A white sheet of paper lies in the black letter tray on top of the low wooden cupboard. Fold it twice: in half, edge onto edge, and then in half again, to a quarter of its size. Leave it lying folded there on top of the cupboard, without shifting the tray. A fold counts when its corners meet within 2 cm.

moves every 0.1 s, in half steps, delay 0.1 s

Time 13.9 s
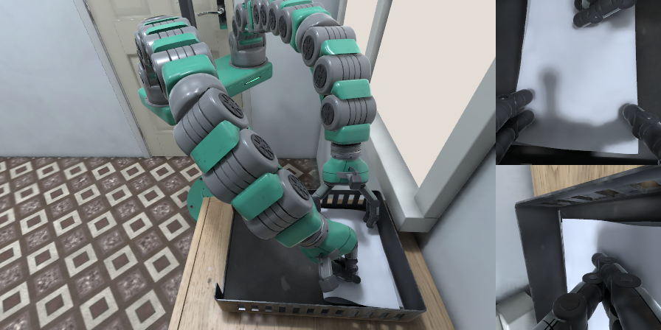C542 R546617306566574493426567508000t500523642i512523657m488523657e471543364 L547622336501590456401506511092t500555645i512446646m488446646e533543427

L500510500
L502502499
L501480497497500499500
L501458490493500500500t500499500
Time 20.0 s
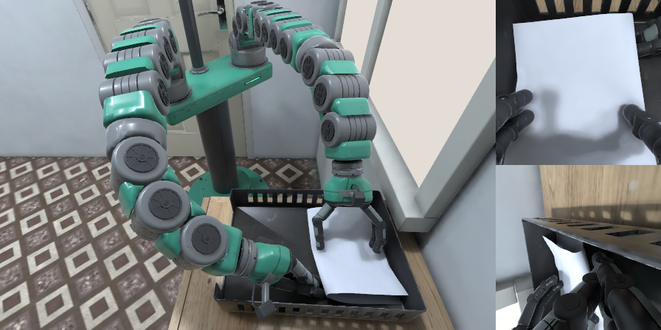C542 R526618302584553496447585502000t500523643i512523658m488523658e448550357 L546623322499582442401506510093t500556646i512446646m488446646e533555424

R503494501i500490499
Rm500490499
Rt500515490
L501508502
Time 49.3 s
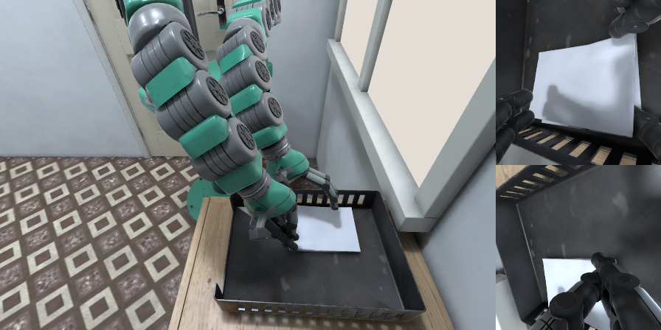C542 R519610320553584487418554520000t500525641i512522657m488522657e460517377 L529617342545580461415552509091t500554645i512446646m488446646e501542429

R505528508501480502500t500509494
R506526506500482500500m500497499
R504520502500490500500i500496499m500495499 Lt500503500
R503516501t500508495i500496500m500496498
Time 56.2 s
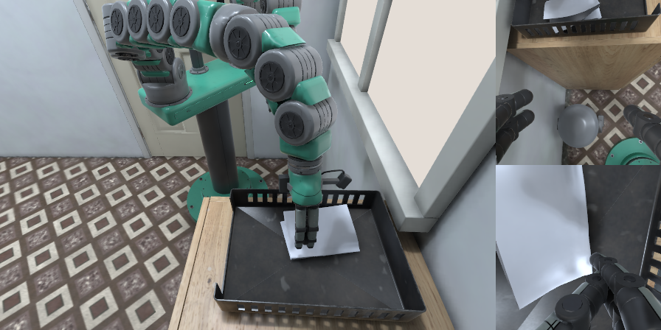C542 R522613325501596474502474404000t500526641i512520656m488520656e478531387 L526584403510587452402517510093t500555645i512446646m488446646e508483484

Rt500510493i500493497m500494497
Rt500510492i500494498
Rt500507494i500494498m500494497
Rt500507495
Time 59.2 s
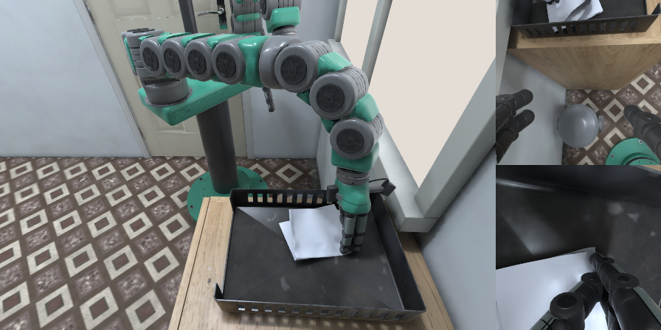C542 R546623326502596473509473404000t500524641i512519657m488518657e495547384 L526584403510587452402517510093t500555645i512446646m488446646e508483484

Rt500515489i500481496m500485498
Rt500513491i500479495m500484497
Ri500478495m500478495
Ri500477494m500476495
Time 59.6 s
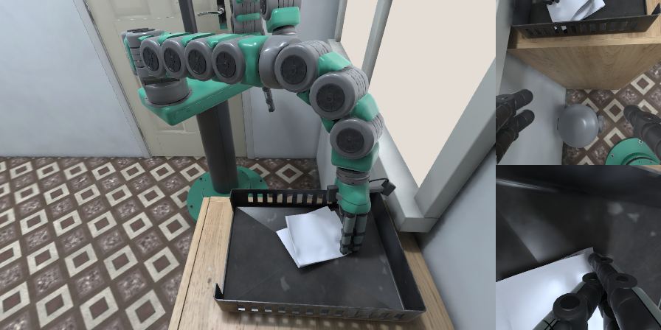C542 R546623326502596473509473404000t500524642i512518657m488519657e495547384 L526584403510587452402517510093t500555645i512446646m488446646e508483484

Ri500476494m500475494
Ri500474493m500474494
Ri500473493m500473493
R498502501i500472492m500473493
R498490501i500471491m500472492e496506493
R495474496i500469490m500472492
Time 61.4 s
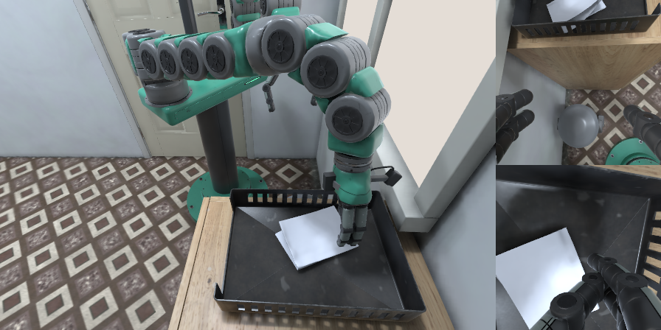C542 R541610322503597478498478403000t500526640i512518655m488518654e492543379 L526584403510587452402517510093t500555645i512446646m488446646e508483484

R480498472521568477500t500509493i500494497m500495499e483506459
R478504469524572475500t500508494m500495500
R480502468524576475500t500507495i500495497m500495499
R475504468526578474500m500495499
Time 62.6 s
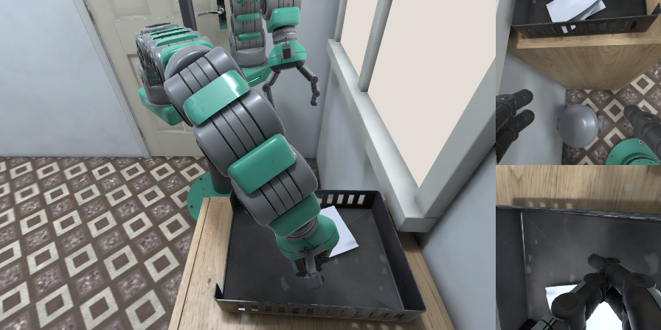C542 R528611304540592497408540502000t500527640i512518653m488518652e472540363 L526584403510587452402517510093t500555645i512446646m488446646e508483484

R498534504500504500500t500505497i500495500m500497501
R496532505
R495526510t500504496m500496500
R490518514t500505497i500495498m500496499
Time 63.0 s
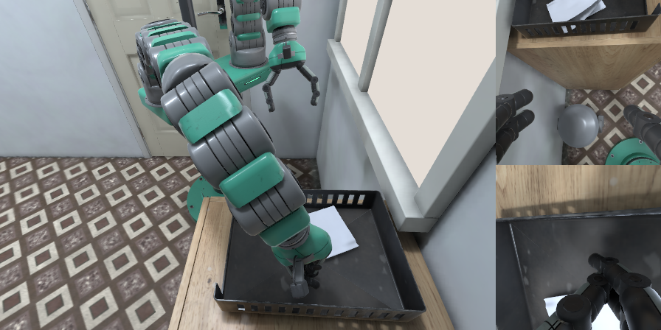C542 R527617304542591496410542509000t500527640i512519654m488518654e471540363 L526584403510587452402517510093t500555645i512446646m488446646e508483484

R486508516t500505496
R481506519t500507495m500497499
R481502519t500508495i500495499m500496500
R480498520t500509494i500494500
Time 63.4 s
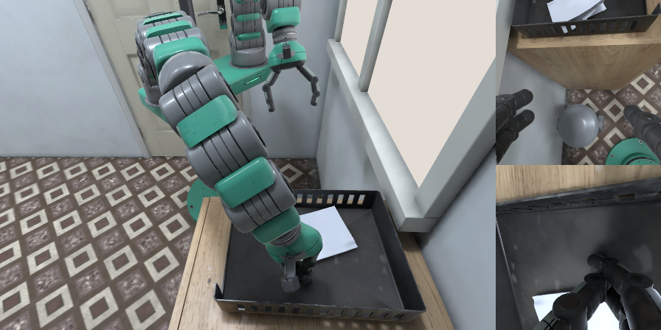C542 R524620308542591496410542509000t500527640i512518653m488518654e469536365 L526584403510587452402517510093t500555645i512446646m488446646e508483484

R481500522m500495500
R482500521t500506495
R483500522m500495499
R483496522t500506495i500494498
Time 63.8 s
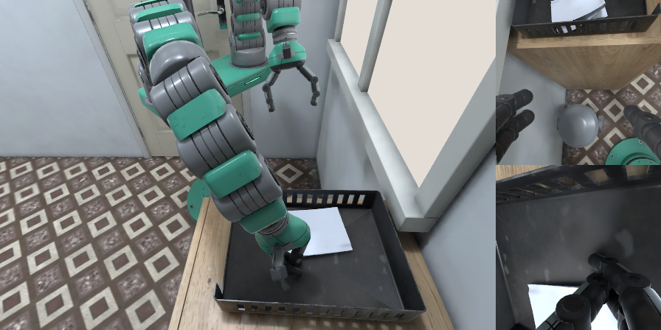C542 R520620312542591495410542509000t500527640i512518654m488518654e466531367 L526584403510587452402517510093t500555645i512446646m488446646e508483484

R496496509t500509494i500494499m500495499
R516498492t500510493i500494499
R538496481t500511492i500493500m500495500
R554496485t500509493m500494500
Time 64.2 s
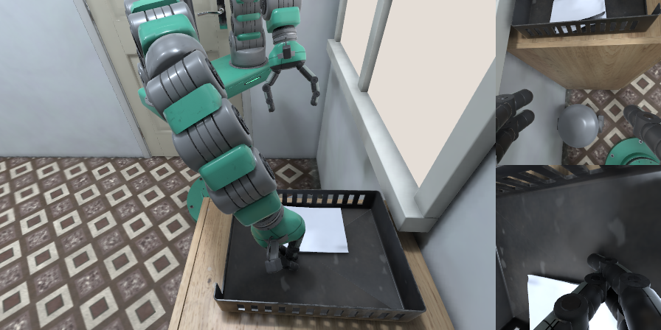C542 R520619314542591495410542509000t500527640i512518654m488518654e466529369 L526584403510587452402517510093t500555645i512446646m488446646e508483484

R547496489t500508494m500494500
Ri500493498m500494499
R504500500t500510493m500495498
Rt500509493i500494497
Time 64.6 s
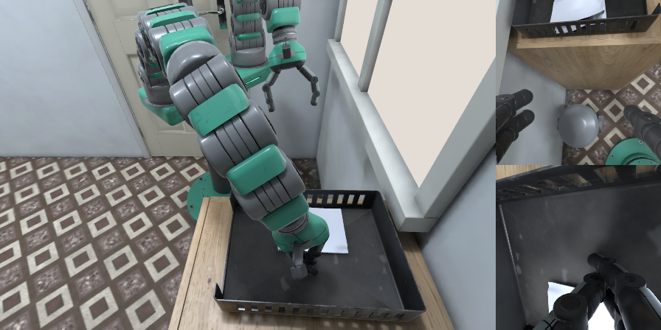C542 R528619311541591496410542509000t500526641i512518655m488518655e472534367 L526584403510587452402517510093t500555645i512446646m488446646e508483484

Rm500496498
Rt500507495m500496498
R510502501t500508495i500495498m500496498 L502502489503514493500
R528504503t500508494i500495498m500496497 L503508472507536481500
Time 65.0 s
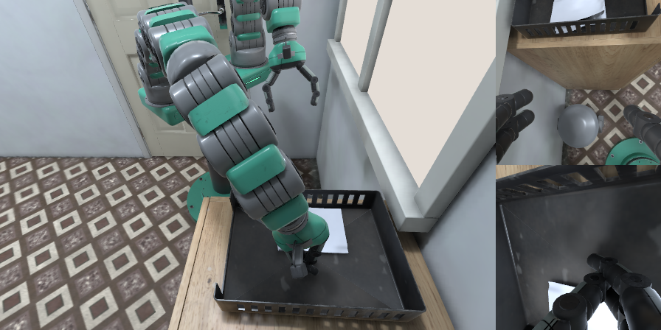C542 R528619311542591496410542509000t500527640i512517654m488518654e472534367 L526584403510587452402517510093t500555645i512446646m488446646e508483484

R542508506t500505496i500496497 L504514457509554473500
R543508508499500498500m500497498 L503516453511564469500
R534504512 L505516452511570469500
R521502515t500506495 L505514445510574467500
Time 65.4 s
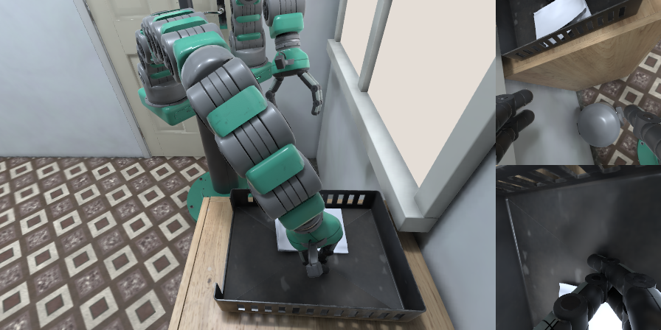C542 R535620312542591496410542509000t500528639i512518652m488518652e477537368 L527587395508589455416530544093t500555645i512446646m488446646e512486476

R510500515i500496499m500497500 L505520445510578467500
R504500514t500506496i500496500 L505518440510580467500
R502500511m500496501 L505520440509582466500
R502500511t500507495i500495501m500495501 L505518437509586466500
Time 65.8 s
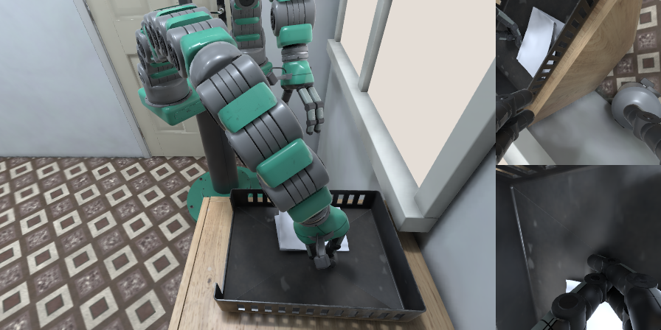C542 R538620316542590495410543509000t500528639i512518652m488518652e479535370 L528590383505591459461539583093t500555645i512446646m488446646e520493466

R502500511t500507495i500494501 L504520438507588467500
R500500512t500508494m500494500 L504522438506588468500
R500502512t500509493i500493500m500494500 L504520438505586471500
R500502512i500492500m500494500 L504518438505586471500
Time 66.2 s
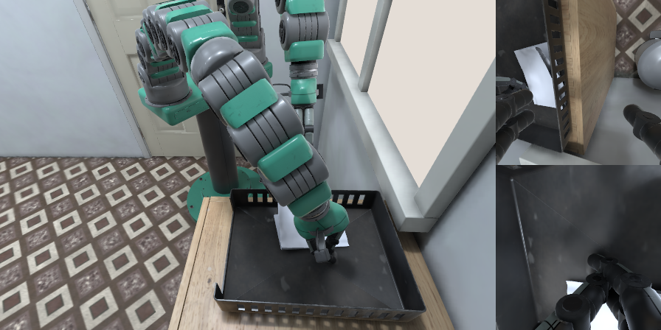C542 R539620318543590495410543509000t500527640i512518654m488518654e479533372 L529594371501593463527535590093t500555645i512446646m488446646e522503454

R501502509t500510492m500493500 L502516440503584472500
Rt500511492i500492500m500492500 L503518441502582473500
Rm500492500 L504520443501580476500
R500502500m500494500 L502516444500576478500
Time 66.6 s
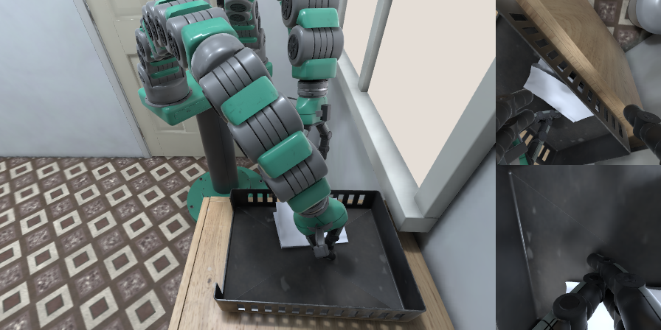C542 R539620319542590495410543509000t500525641i512517656m488517655e479532373 L530598358498595468580521557092t500555645i512446646m488446646e518516440

Rt500511492m500495500 L501518450502570480500
Rt500512492i500489498 L501516457501562483500
Rt500512491 L500512467500548488500
L498506482498524494500
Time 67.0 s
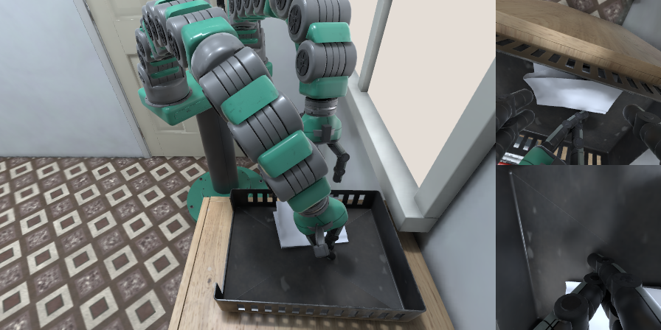C542 R539620319542590495410543509000t500525641i512518656m488518656e479532373 L531601348496596472599507510092t500555645i512446646m488446646e518530429

Rm500496500
hold
Rt500513490
Ri500490499m500495499
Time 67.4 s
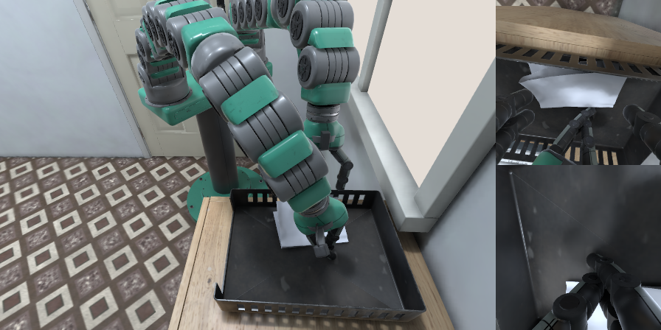C542 R539620319542590495410543509000t500524642i512517656m488518657e479532372 L531602346496596471600504499092t500555645i512446646m488446646e518534427

R497504495t500514490m500494499 Lt500495500i500506500m500506500
R493500485i500491499 L500502500t500489500i500511500m500511500
R489494476i500491499m500491499 Lt500488500i500513500m500513500
R485482472t500513491i500494499 Li500512500m500513500
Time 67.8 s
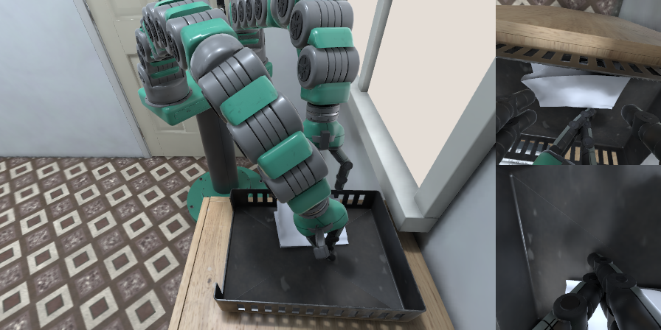C542 R538620318542590495410543509000t500525642i512519657m488519657e479533372 L531602346496596471600505499084t500551645i512450646m488451646e518533427

R480468468500500496500i500494499m500490498 Lt500495500i500512500m500512500
R471452469498500494500t500512491i500491498m500490498 Lt500496500i500512500m500512500
R454448480500500493500t500512491i500491498m500490497 Lt500495500i500512500m500512500
R432446486499500491500t500512492i500491497m500491497 Lt500491500i500512500m500512500
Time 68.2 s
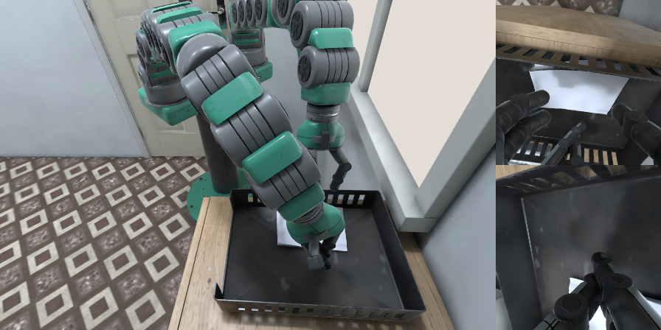C542 R534614312544590495411544509000t500524642i512522658m488519657e474532369 L531602346495596471600505499061t500542645i512465646m488465646e518534427

R414452491499500491500t500512491m500492497 Lt500488500i500512500m500512500
R407452495500500493500i500492496m500490496 Lt500488500i500512500m500512500
R402454496500500493500t500510493i500491496m500493497 Lt500489500i500510500m500505500
R404458497502498492500t500510493i500492496 Lt500489500i500505500m500505500
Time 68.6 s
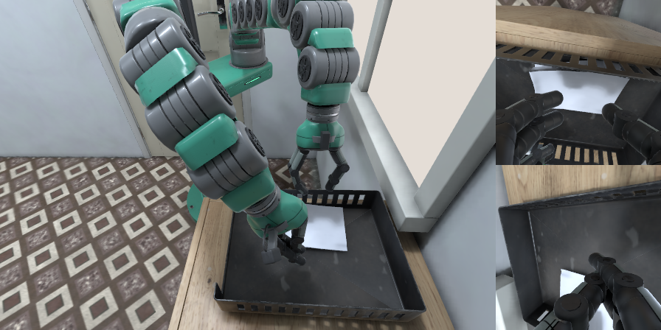C542 R517603310550587494414550509000t500526641i512519656m488517655e459522369 L531602346495596471600505499036t500531645i512478647m488479647e518534427

R401456497501498490500m500494497 Lt500489500i500503500m500503500
R400464502501500490500t500507494i500494497m500494497 Lt500499500i500503500
R399468505500500488500i500494497m500494497 Lt500492497i500510497m500510497
R398468508500498488500t500506495m500495497 Lt500497500i500501500m500501500
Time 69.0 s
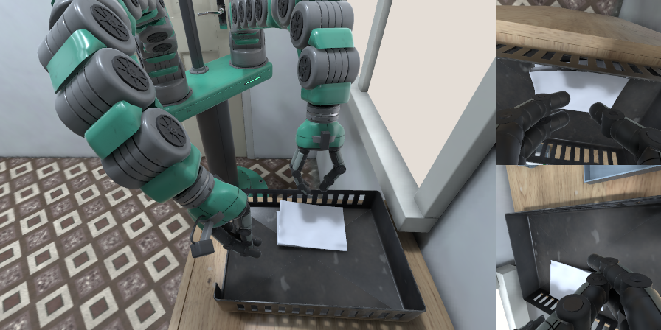C542 R497595310556583494418556509000t500527640i512518653m488517654e441514371 L531602346495596471600505499019t500520645i512484647m488484647e518534427

R416476506501498490500t500508494i500495497 Lt500494499i500503499m500503499
R453490504t500507495i500496498 Lt500503502i500496502m500496502
Rm500496498 Lt500501501i500498501m500499501
R500500500500500500500m500496498 Lt500501501i500497501m500497501
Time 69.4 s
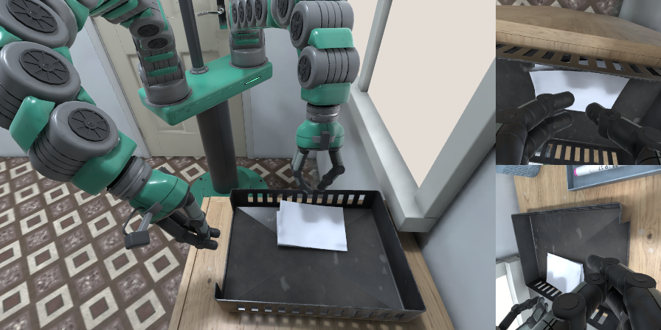C542 R481590311562578493422562508000t500528639i512517652m488517652e425511373 L531602346495596471600505499012t500516644i512488646m488487646e518534427

Ri500496499
Rt500505496 L497500499500492504500m500499500
Rm500496499 L493502497499472510500e493508500
Rm500496500 L491502494498454515500e488508503
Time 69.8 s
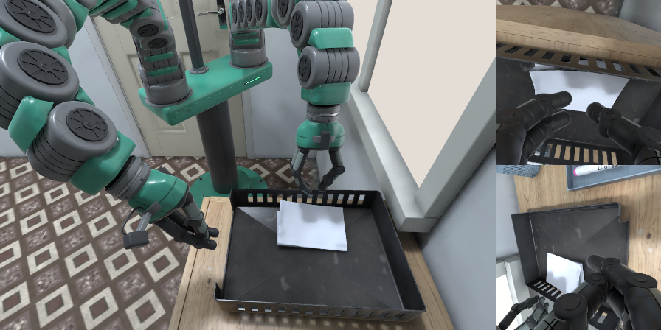C542 R481590311562578493422562508000t500528639i512517652m488517651e425511373 L530602346495596471600506502016t500517645i512485647m488484647e518534427

L490502492498444520500e488508503
Rm500496500 L487502491498440523500e489508505
L487504491499436524500e489508505
Ri500496500 L485502491498434527500e486508504
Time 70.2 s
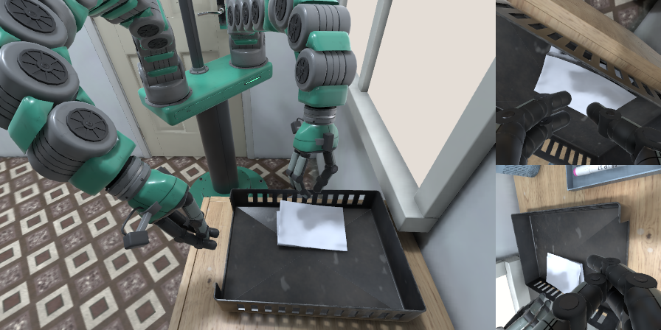C542 R481590311562578493422562508000t500528639i512517652m488517652e425511373 L528603344493595468590519538016t500517645i512485647m488485647e516536427

Rm500496499 L487504491499430529500
Ri500496501 L485504491500430531500
Ri500496500 L486504490500428531500
L484502489502430532500
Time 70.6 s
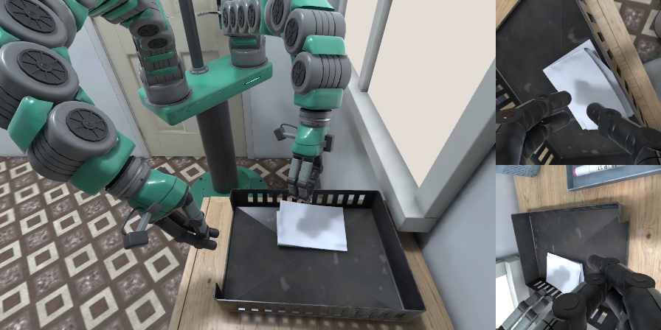C542 R481590311562578493422562508000t500528639i512517653m488517652e425511373 L525604342491593464556535575016t500517645i512485647m488485647e514538428

L484502489502430532500e489510505
Rm500497500 L487504491502432532500e490508506
L485504491502434532500e490506506
Ri500496498m500497501 L486504492503436534500e493504504
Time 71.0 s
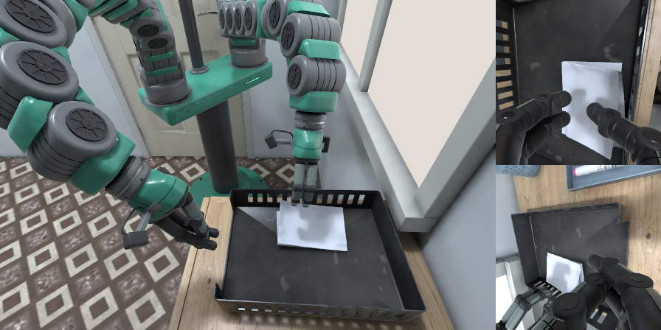C542 R481590311562578493422562508000t500527640i512518653m488517652e425511373 L522604340488591460503541591016t500517645i512485647m488485647e511540429

Rm500496500 L487504494504440533500e493504504
L487504494503444531500
Ri500496499m500496499 L487504491503448527500
Ri500497500 L492512491501460521500
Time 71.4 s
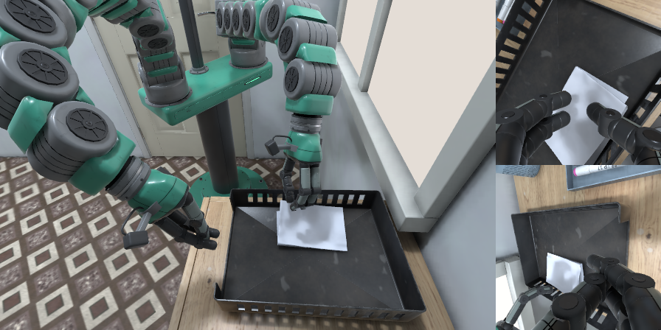C542 R481590311562578493422562508000t500527640i512517652m488517654e425511373 L519605338486589456455533583016t500517645i512485647m488485647e510540429

L496532493499480510500
Ri500496501 L500546496
Rm500496498 L498548494496500498500
L501542494e493522500
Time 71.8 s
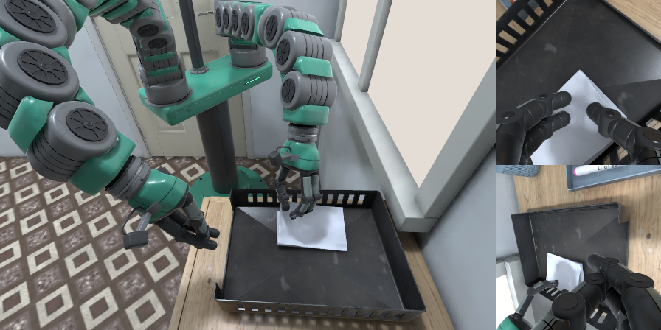C542 R481590311562578493422562508000t500527640i512517653m488517653e425511373 L518611337486588454438528573016t500517645i512485647m488485647e510543429

L499534498
Rm500497499 L500528500
Ri500496498m500497500 L498526501
L500524500
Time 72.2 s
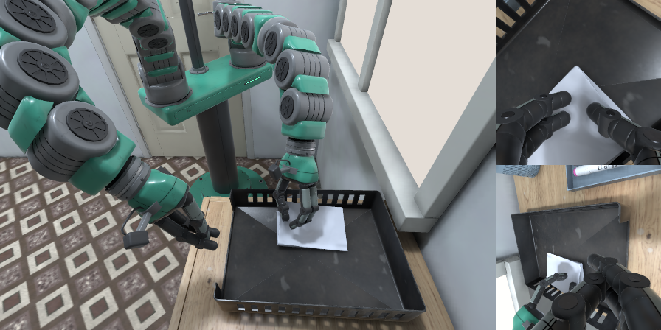C542 R481590311562578493422562508000t500527640i512518654m488516652e425511373 L518618336486587453438530573016t500517645i512485647m488485647e509547429

Rm500497501 L502520499504500502500
L502516499509500506500
L502516499509500506500
Rm500496499 L498510497503496508500
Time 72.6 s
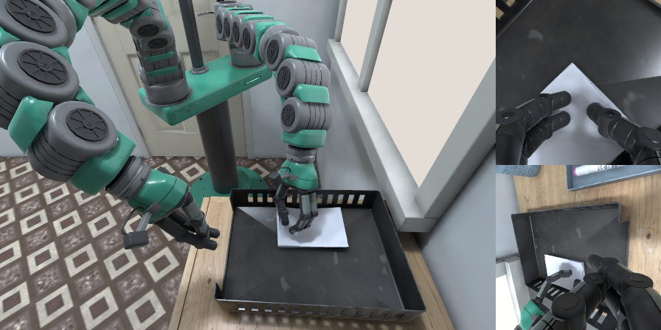C542 R481590311562578493422562508000t500527640i512517653m488517654e425511373 L518623336485588455437526573015t500517645i512485647m488485647e510551427

L492508491494488509500
Rm500496498 L486506485485480510500
Ri500497499 L482504483482476509500t500503502
L484504486485480507500t500504503
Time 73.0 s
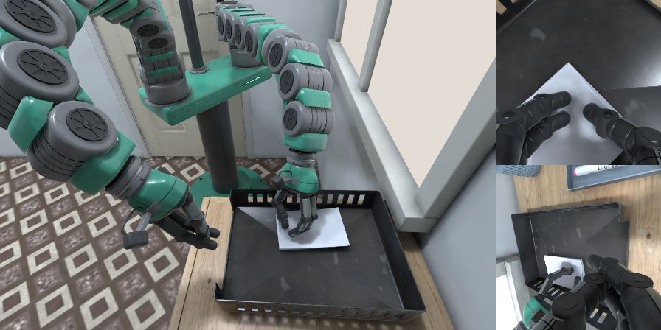C542 R481590311562578493422562508000t500527640i512517653m488517654e425511373 L517623334483586451430525567012t500514644i512485647m488485647e511551428

L491504494492490503500t500505503
Rt500506495i500497498 Lt500506503
Rt500506496 Lt500507503
Ri500497499m500497499 Lt500508503
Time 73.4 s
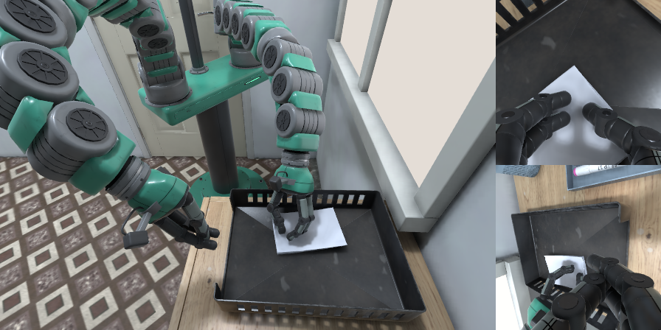C542 R481589311562578493422562508000t500527640i512517653m488517653e425511373 L515623332485582444424527559011t500513644i512485647m488485647e509548430

Rt500506495i500497500 Lt500509503
Ri500497501 L497504499501498502500t500513503i500496500m500496500e493510500
Rt500505496 L501506497504492507500t500521503i500491500m500491500
Ri500496500 L502506496506488510500t500529502i500486500m500486500
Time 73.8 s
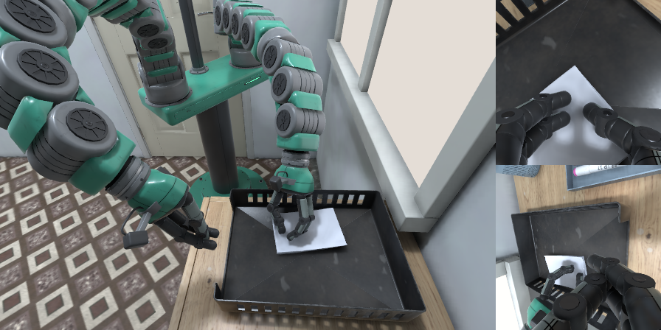C542 R481589311562578493422562508000t500527639i512518653m488517653e425511373 L515623332485582444423526559013t500514645i512484647m488484647e509549430

Rm500497499 L506508498508486509500t500536500i500482500m500482500
Ri500496499m500497499 L504510500507486507500t500541497i500481500m500481500
Rt500506495 L504514500506488506500t500543495i500480500m500480500
Rm500497500 L503516498503488505500t500542493i500481500m500481500
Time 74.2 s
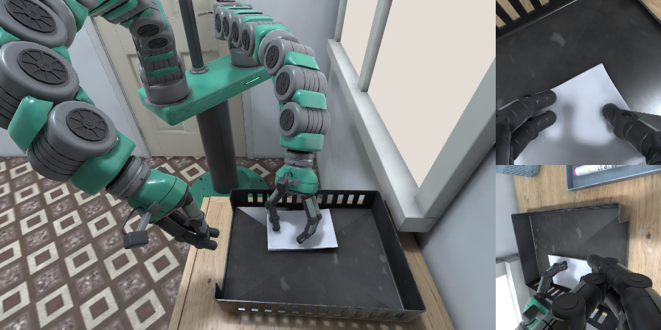C542 R481589311562578493422562508000t500527640i512518654m488517652e425511373 L517622332485583447417518552054t500538645i512467647m488467647e509551428

Rt500506496 L503516498502490503500t500539491i500481499m500481499
Rm500497501 L502514499501490502500t500529492
Ri500496498 L504510500500490500500t500515496m500491500
L506504498500492500500t500502501m500496500
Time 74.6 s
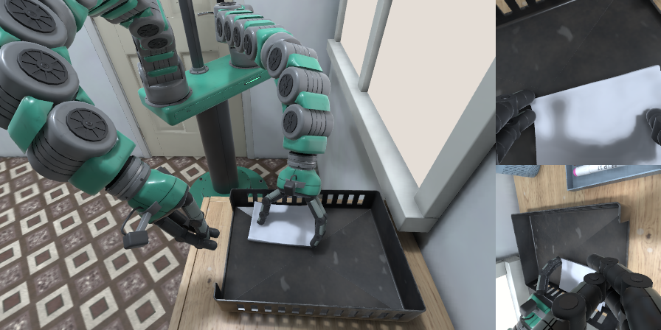C542 R481589311562578493422562508000t500527640i512517653m488517653e425511373 L518624332484584448412512546119t500581637i512445647m488446647e510553427

Rt500505496m500496499 L506502498500492500500t500494503
Ri500497499 L506502498500492500500t500487506
Ri500497500 L505502497500494500500t500482507
Rt500506495 L508502497t500480507
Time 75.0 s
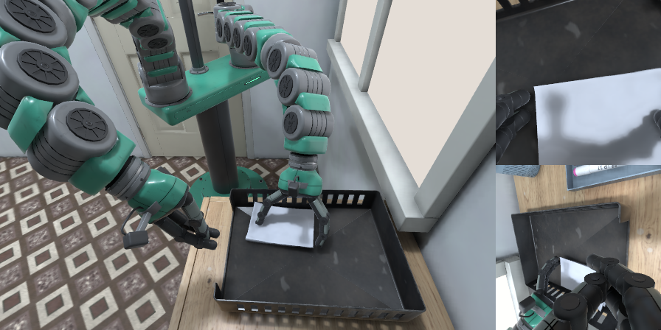C542 R481589311562578493422562508000t500527640i512517652m488517654e425511373 L519624332486584448409510540123t500582638i512443646m488442647e510554427

Ri500497501m500497498 L510504496499496498500t500482507i500505501m500504501
L510504496t500477507i500511501m500510501
Rt500506496 L510506496501498497500t500471506i500517501m500516501
Rm500497500 L512508497501498497500t500472504i500515500m500515500
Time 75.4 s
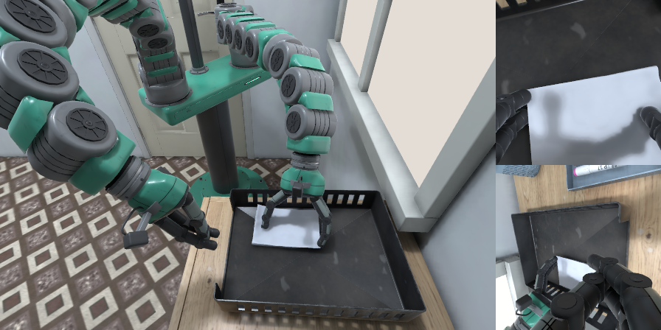C542 R481589311562578493422562508000t500527640i512518654m488517653e425511373 L520624331485584448408507538109t500571643i512446647m488444647e511554427

Rt500506495i500496499 L512510497t500479502
Rt500507495 L511510498498496497500t500488499
Rt500506495 L511512498t500495499i500500499m500500499
Rt500507495 L511510498t500502499i500498500m500497500
